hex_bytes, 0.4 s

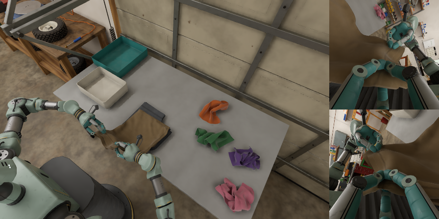R -260 937 403, -81 27 53, 20 96 -20, 1, tips 0 -5 148, 6 2 147, -10 11 147. L -354 935 479, 79 27 -55, 26 -96 -10, 1, tips 0 5 147, 6 1 147, -9 -10 150. Base. Camera 1959, 0 83 56, 100 0 0

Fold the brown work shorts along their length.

91074F7BB8AD8219E5FFF8008008008008008008008008009178B57EA74E7FD615FC8800800800800800800800800800800800800
